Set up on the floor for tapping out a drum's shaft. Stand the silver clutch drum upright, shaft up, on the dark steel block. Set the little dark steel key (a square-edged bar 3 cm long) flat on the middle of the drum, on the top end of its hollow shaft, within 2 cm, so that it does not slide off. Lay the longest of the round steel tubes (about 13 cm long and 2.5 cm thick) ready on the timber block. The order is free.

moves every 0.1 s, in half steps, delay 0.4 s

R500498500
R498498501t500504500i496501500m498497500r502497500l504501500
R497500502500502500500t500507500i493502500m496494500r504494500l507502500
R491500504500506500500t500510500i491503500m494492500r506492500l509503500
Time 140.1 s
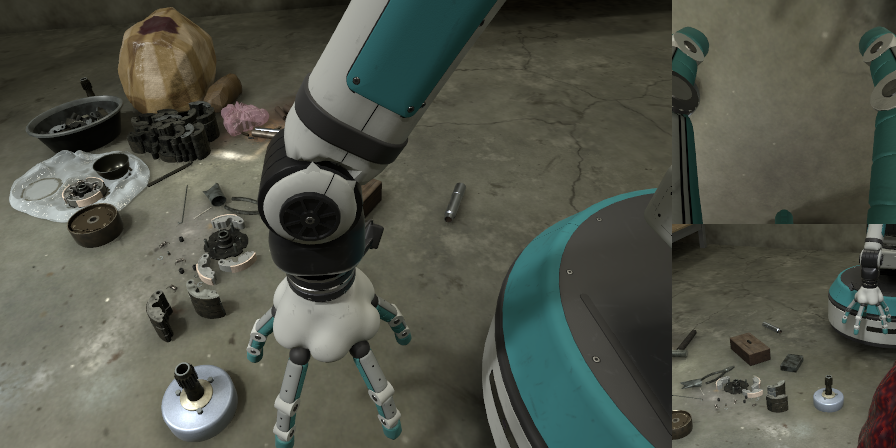C542 R496607316500600500509500400158t500410647i585472647m553573647r447573647l415472647e557463316

R486498505500510500500t500510500i490503500m494492500r506492500l510503500
R482498506500512500500t500509500i490503500m494491500r506491500l510503500
R477498509500516500500t500506500i490504500m494491500r506491500l510504500
R471498511498518501500t500505500i490504500m494491500r506491500l510504500
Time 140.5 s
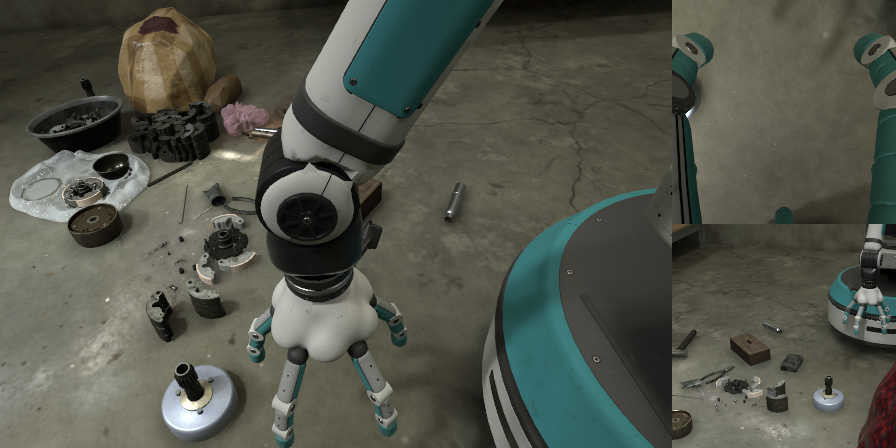C542 R495607316500600500507500400149t500417647i579474647m549567647r451567647l421474647e557463317

R468498514498520501500t500505500i490504500m493491500r507491500l510504500
R465498513500522500500t500507500i490503500m493491500r507491500l510503500
R461498514500526500500t500507500i489503500m493491500r507491500l511503500
R459500515501528502500t500508500i489503500m493491500r507491500l511503500
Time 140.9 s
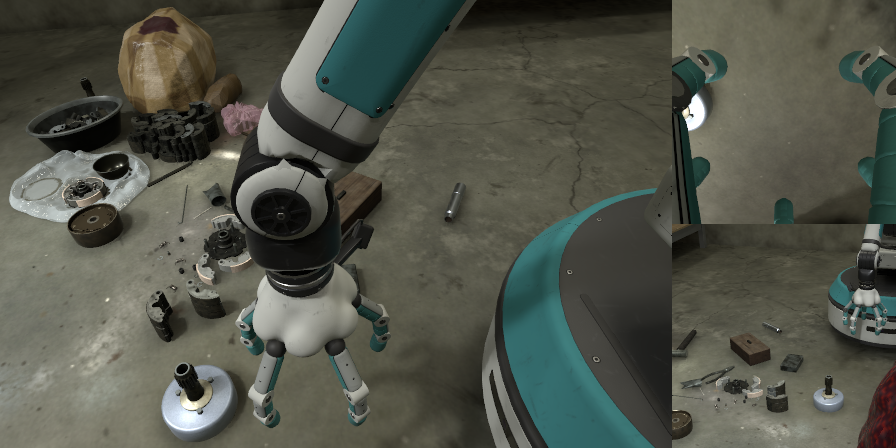C542 R490607318500600500495500400126t500427647i567479647m541556647r459556647l433479647e554465318

R459502518501528502500t500508500i489503500m493491500r507491500l511503500
R456502518500530500500t500509500i489504500m493491500r507491500l511504500
R453504517500532500500t500509500i489504500m493490500r507490500l511504500
R450506517500532500500t500509500i495502500m497495500r503495500l505502500
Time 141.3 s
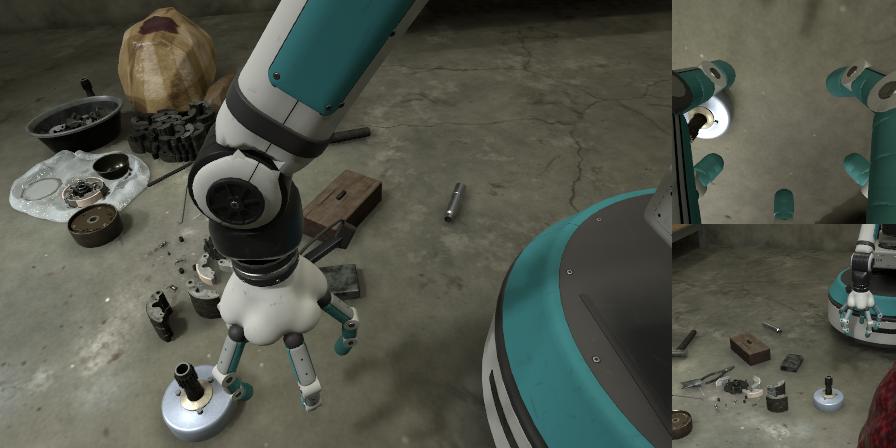C542 R481607321500600500476500403103t500435647i554482647m533546647r467546647l446482647e550469319

R449508518498532501500t500510500i495502500m497495500r503495500l505502500
R448510517500532503500t500510500i496501500l504501500
R448512517501534502500t500501499i498501499m499498499r501498499l502501499
R449514515500534500500t500508498i487504496m492489496r508489496l513504496
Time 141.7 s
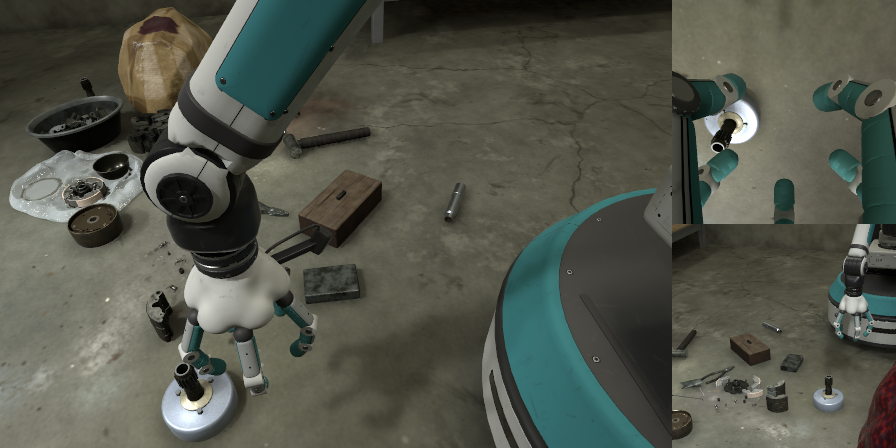C542 R471608325501600500454500411079t500446647i543486647m526536647r474536647l457486647e544475321

R452514516500534500500t500503500i499500500m499500500r501500500l501500500
R454516515501534502500t500504501
R454516515501532502500t500502500i499500500m500500501r500500501l501500500
R456520515498530501500t500502500i503499500m502502500r498502500l497499500
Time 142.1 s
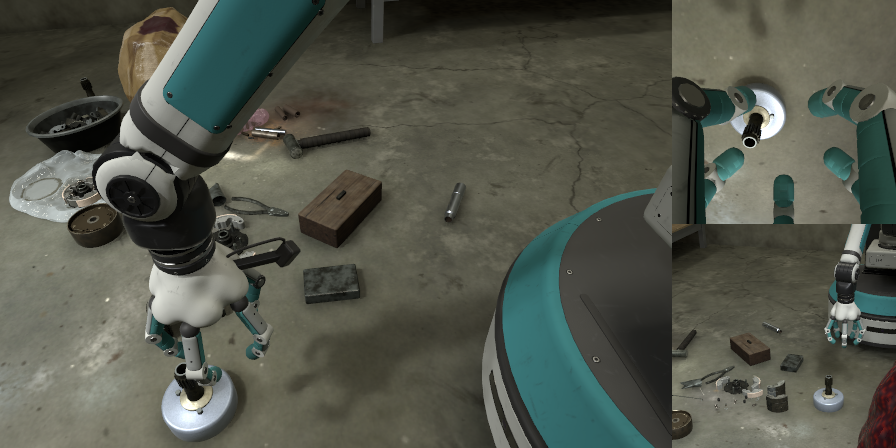C542 R459611329501600500432500426067t500454646i538488646m523532646r477532646l462488646e537484323

R458524514498530501500
R464528512501530502500i503499501l497499501
R470528510501528502500
R475528506500524503500
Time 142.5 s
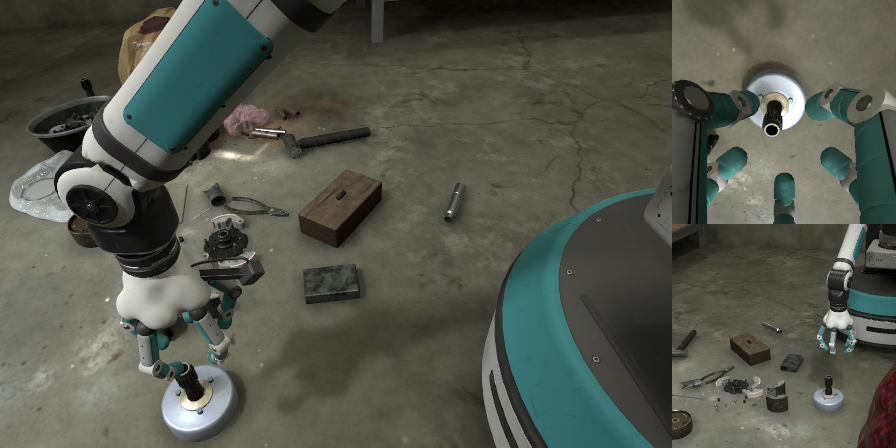C542 R449615332501600500416500445062t500459646i536488646m522531646r478531646l464488646e531494324

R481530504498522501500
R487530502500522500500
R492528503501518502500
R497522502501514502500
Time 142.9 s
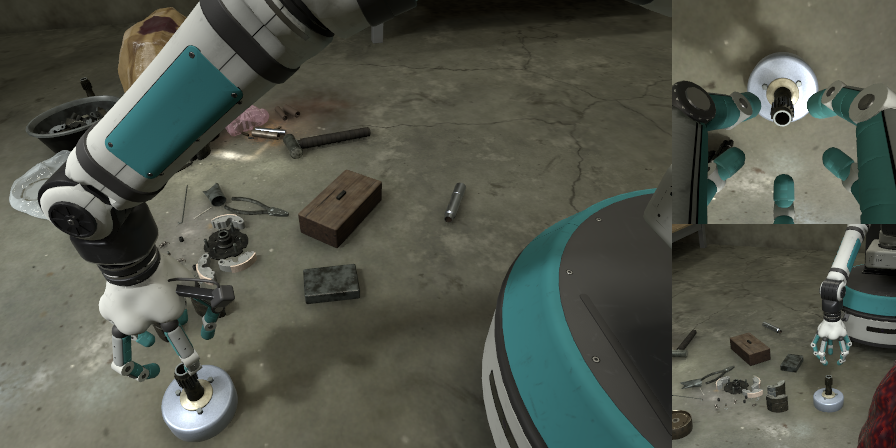C542 R442622334500600500407500464065t500459647i539487647m524533646r476533646l461487647e527504326

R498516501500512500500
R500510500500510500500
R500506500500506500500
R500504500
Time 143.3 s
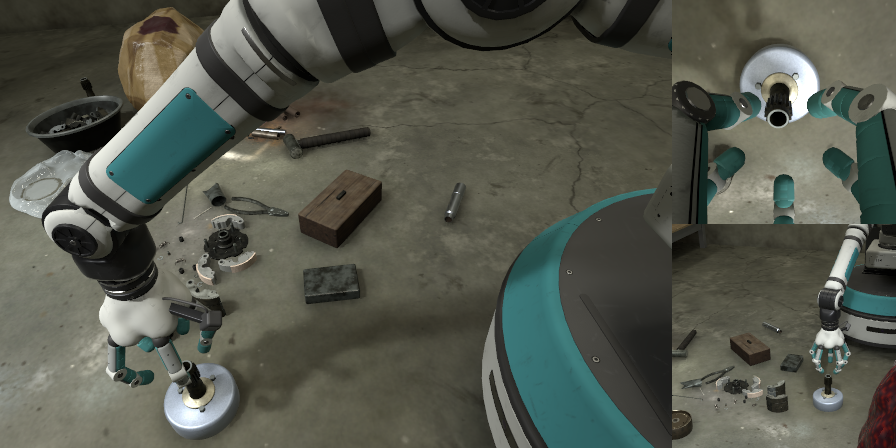C542 R440629335500600500402500478065t500459647i539487647m524533646r476533646l461487647e525510326

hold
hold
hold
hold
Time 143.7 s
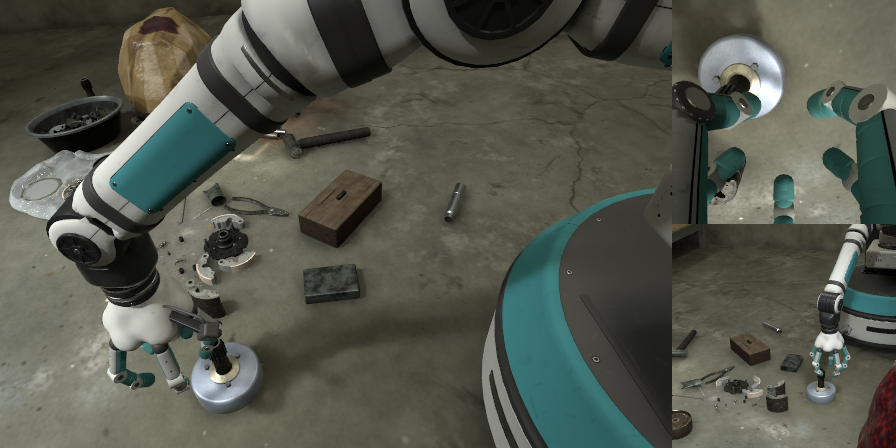C542 R440631335500600500401500483065t500459647i539487647m524533646r476533646l461487647e524512326

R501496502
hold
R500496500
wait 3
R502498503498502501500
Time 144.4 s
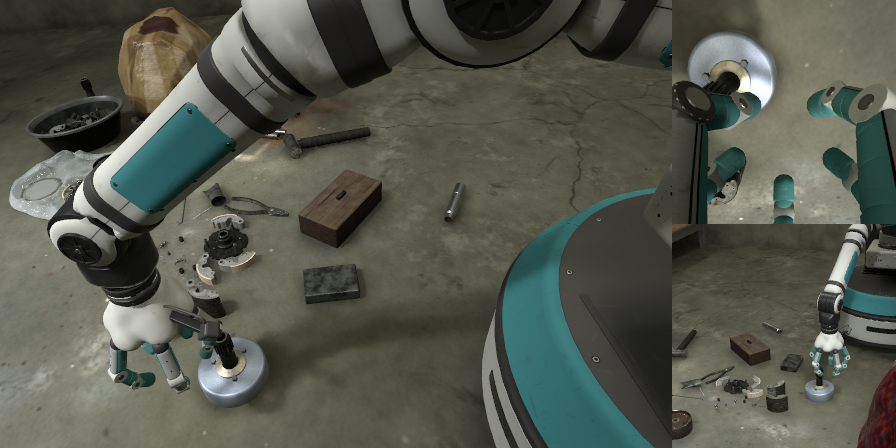C542 R440630335500600500402500483065t500459647i539487647m524533646r476533646l461487647e524512326

R505496506
R510496510
R514496515
R516494518501502502500
R520494520
R522496526500504500500
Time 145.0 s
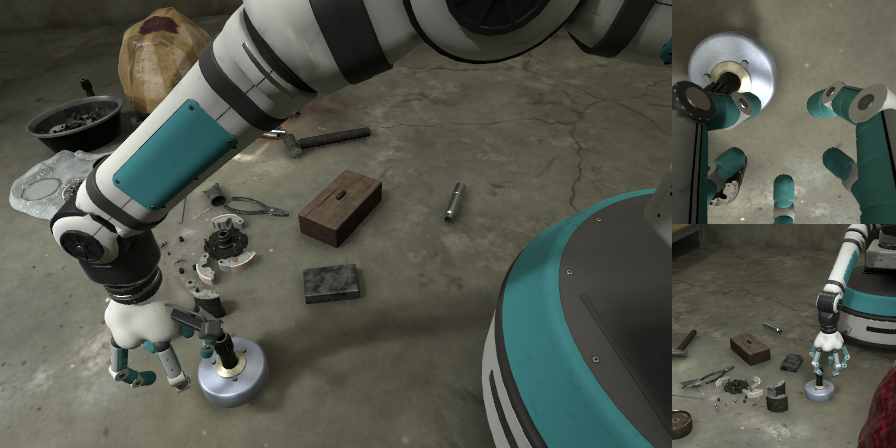C542 R440630336500600499401500483065t500459647i539487647m524533646r476533646l461487647e525511327

R524496529t500501500i499500500l501500500
R527500530
R526504528500502500500t500501500i498501500m499499500r501499500l502501500
R521516522502504499500t500502500i497501499m499498500r501498500l503501499
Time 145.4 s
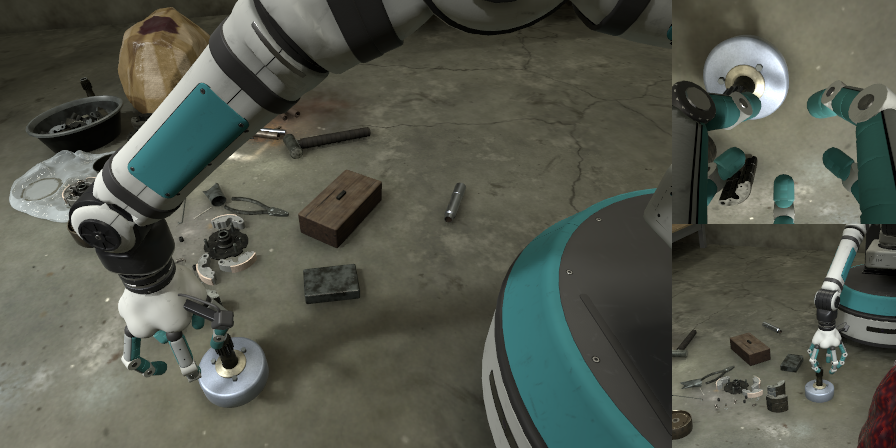C542 R444630340499600500401499485065t500459647i539487647m524533646r476533646l461487647e527506329

R513524518502504499500t500507498i490504497m494492498r506492498l510504497
R508532511500504500500t500502500i498501500m499499500r501499500l502501500
R505536504t500502500i497501500m498497500r502497500l503501500
R502538499500502500500t500509497i489503496m493490496r507490496l511503496
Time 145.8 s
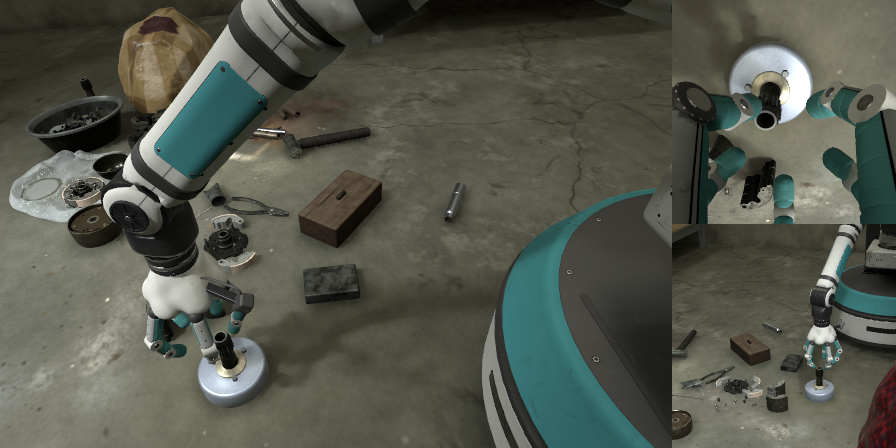C542 R450630346499600500401499487064t500460647i538488647m524533646r476533646l462488647e528504332

R499536498500504500500t500501501i499500501m499499501r501499501l501500501
R498532501t500502500i497501500m498498500r502498500l503501500
R500528503500502500500t500505499i492503498m496494498r504494498l508503498
R500524500t500500501i502499501m501501501r499501501l498499501
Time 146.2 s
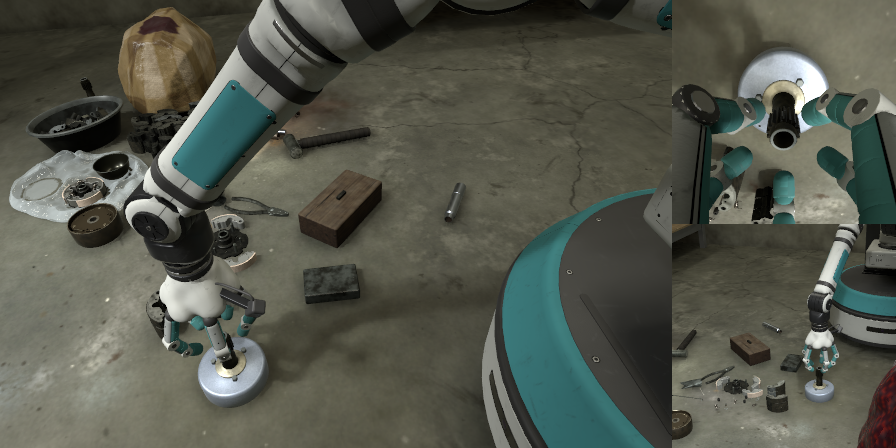C542 R451638348500600500401500489055t500464646i533489646m521529646r479529646l467489646e526509333

R500520500t500503499i496501499m497496499r503496499l504501499
R502516499500502500500t500497502i505498503m502503503r498503503l495498503
R500508500t500501500i498501500m499499500r501499500l502501500
R499502498t500507498i491503497m495493497r505493497l509503497
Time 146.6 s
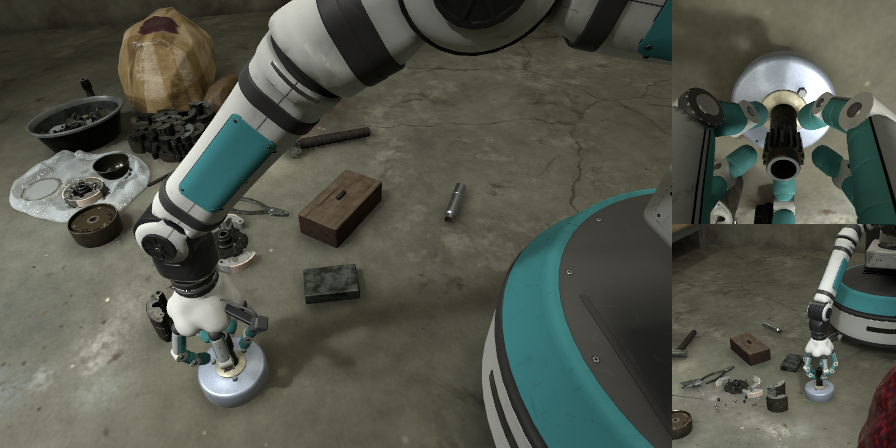C542 R451646349500600500400500491041t500470645i525492644m516522644r484522644l475492644e525515334

Rt500500501i502499501m501502501r499502501l498499501
Rt500498501
hold
Rt500501501i500500501m500500501r500500501l500500501
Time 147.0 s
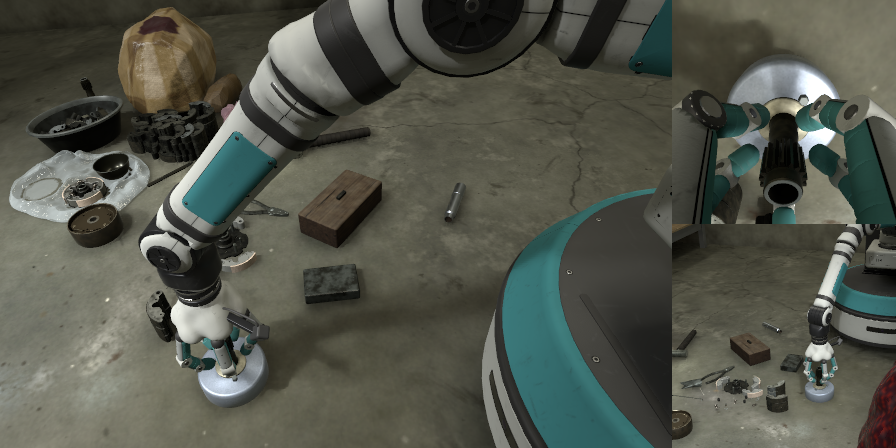C542 R451649348500600500400500492042t500470646i527491646m517523646r483523646l473491646e524517334

Rt500505500i496502500m497496500r503496500l505502500
Ri495502500
Rt500506500i495502500m497495500r503495500l505502500
Rt500505500i495502500m497495500r503495500l505502500
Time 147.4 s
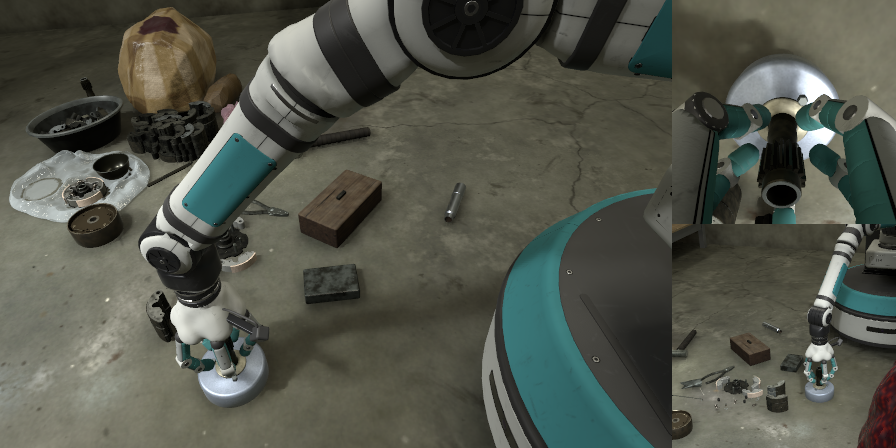C542 R451649348500600500400500492045t500469647i528490647m518525647r482525647l472490647e524517334

Rt500505500i495502500m497496500r503496500l505502500
Rt500505500i495502500m497495500r504495500l505502500
Rt500505500i494502500m496495500r504495500l505502500
Rt500503500i494502500r503495500l506502500
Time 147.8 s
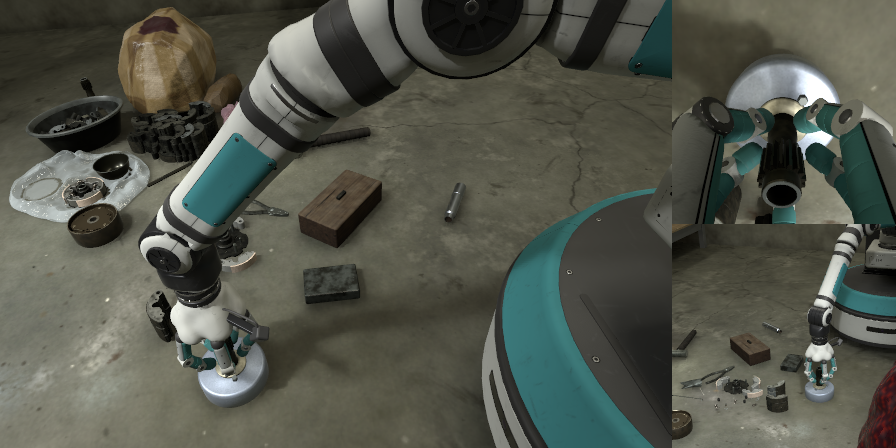C542 R451649348500600500400500492033t500476647i523492647m514520647r486520647l477492647e524517334

Rt500500499i496501499m496495499l501500499
Rt500507496i491503495m495493495r505493495l509503495
Rt500517490i478507485m487482486r514481485l523507485
Rt500526484i467511474m480473475r521472474l534511474
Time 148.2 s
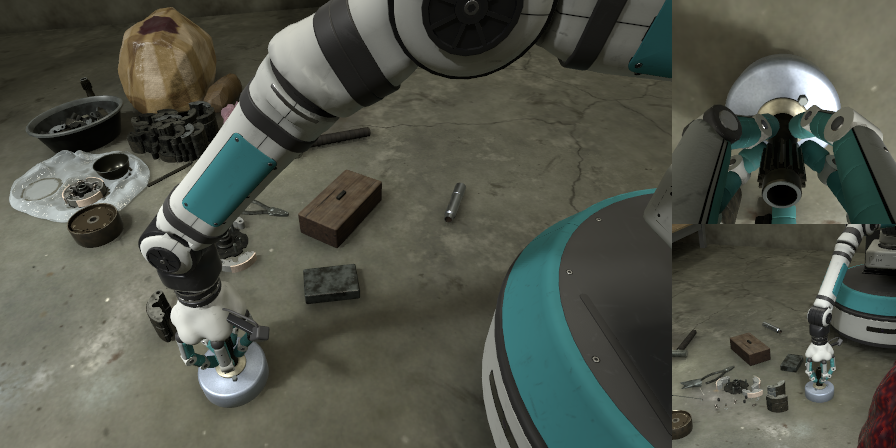C542 R451649348500600500400500492022t500481647i518494647m511515647r489515647l481494648e524517334

Rt500527482i465511471m479471472r522470471l536512471
hold
hold
Rt500521487i471508479m483477480r516475479l529509479
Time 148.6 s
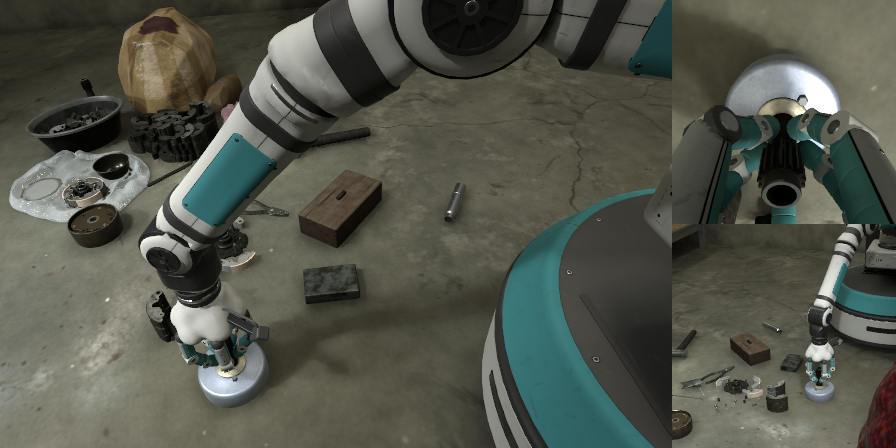C542 R451649348500600500400500492018t500482646i516495646m509513646r490514647l483495647e524517334

Rt500519489i474506482m484479483r514477482l526509482
R500494500
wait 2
R500492500
R498488501
R498482501
R498474501t500522487i471508479m483476479r517474478l530510478
R501470502t500524485i468509476m481474476r518472475l533511475
R502462503t500527482i465510472m479472472r520470471l535511471
R506460505
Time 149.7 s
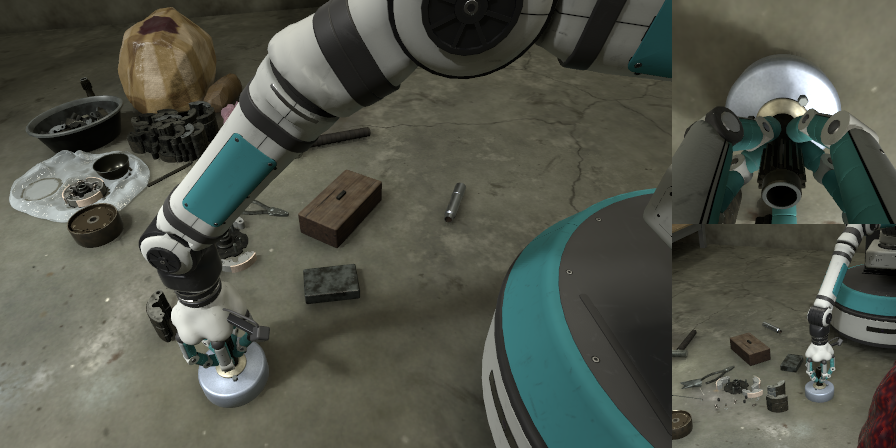C542 R451648348501600500400501492017t500482646i516495646m510513646r491514647l483495647e525516334

R508458507500502500500i465509472
R513462510500504500500l535512471
R518460517500506500500
R522460523500506500500
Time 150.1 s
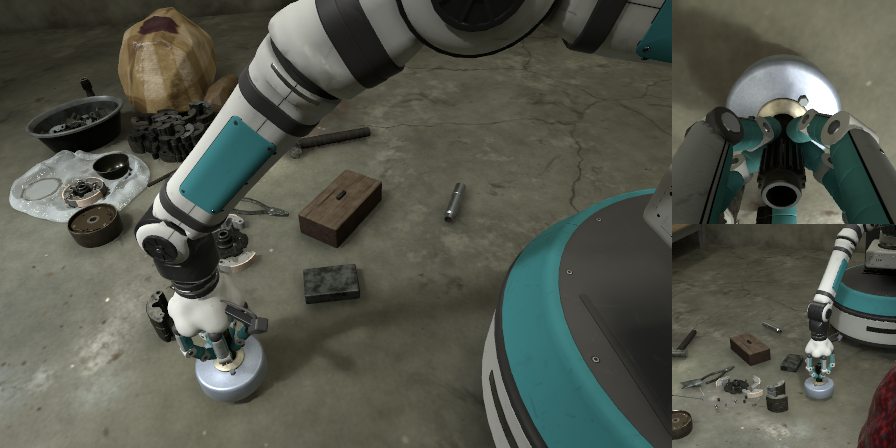C542 R451643349500600500400500492017t500482646i516496646m509512646r491513646l483495646e526511334

R526464528500506500500
R529468533500508500500
R533472538500510500500
R535476541500510500500
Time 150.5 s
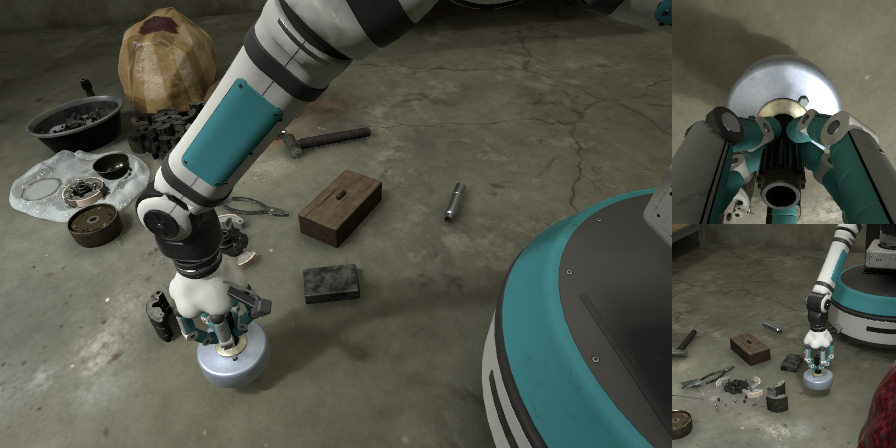C542 R455635352500600500400500496017t500482646i516495646m509512646r491513646l483495646e529503336

R538482541500510500500
R538484541500510500500
R537484543500510500500
R538488544502512499500
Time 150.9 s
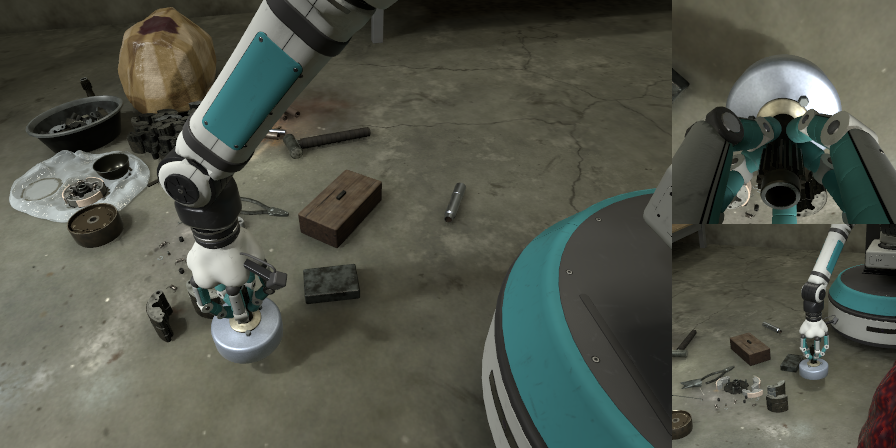C542 R461630359500600500400500502017t500482646i516495646m509512646r491513646l483495646e533496340

R541490545502512499500i465508472m479472473r519469471
R539492543500510500500
R539492543500510500500
R538494544500512500500
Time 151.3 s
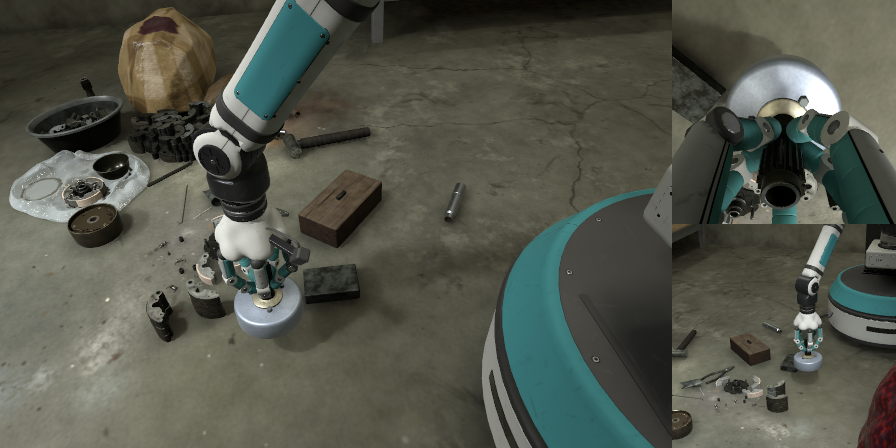C542 R470628369500600500400500510017t500482646i516495646m509512646r491513646l483495646e537492345

R535498544500510500500
R533502541500510500500
R531502539502510499500
R529502536502508499500
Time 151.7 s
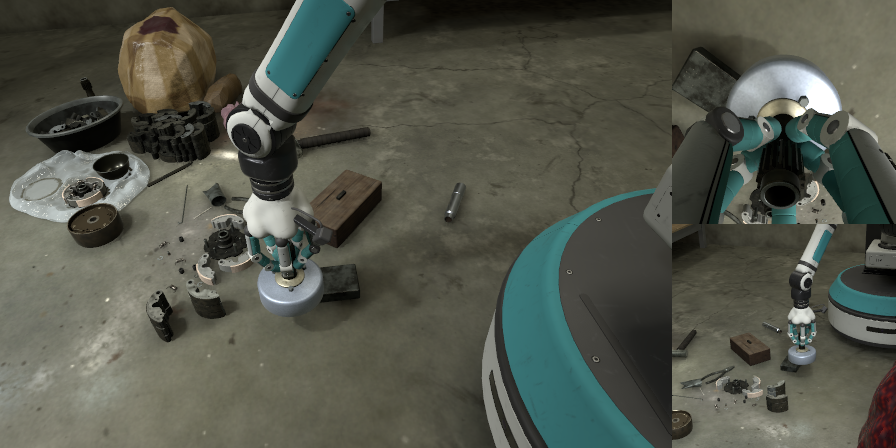C542 R479628378500600500402500518017t500482646i516495646m509512646r490513646l483494647e541489350

R528504531500506500500
R525508527500506500500
R521512522500506500500
R516516515
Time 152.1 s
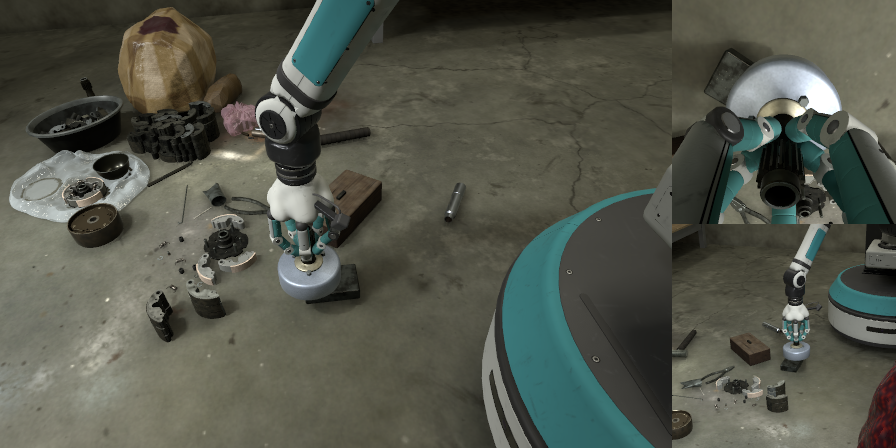C542 R486629387500600500403500526017t500482646i516495646m509512646r490513646l483494647e544489355

R512518509500502500500
R505516504
R501512502
R500506503
